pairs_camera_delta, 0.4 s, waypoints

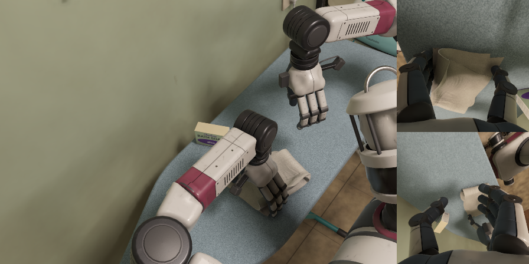R 249 -52 1014, 13 68 72, 32 66 -68, 59, tips 0 -39 145, 23 38 147, 0 38 147, -23 38 147. L 143 147 1039, 11 64 76, -75 -44 49, 116, tips 0 68 147, 23 -66 148, 0 -66 148, -23 -65 148. Camera 1796, -11 -64 -76

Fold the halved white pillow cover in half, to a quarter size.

R: position x=+0 y=+0 z=+0 grip=+1 thumb thumb_x=+0 thumb_y=+0 thumb_z=+0 index index_x=+0 index_y=+0 index_z=+0 middle middle_x=+0 middle_y=+0 middle_z=+0 ring ring_x=+0 ring_y=+0 ring_z=+0 | L: position x=-3 y=+0 z=+3 rotation rx=-0.5 ry=+0.3 rz=-0.2 grip=+1 thumb thumb_x=+0 thumb_y=+5 thumb_z=-2 index index_x=+0 index_y=+5 index_z=-2 middle middle_x=+0 middle_y=+5 middle_z=-2 ring ring_x=+0 ring_y=+5 ring_z=-2
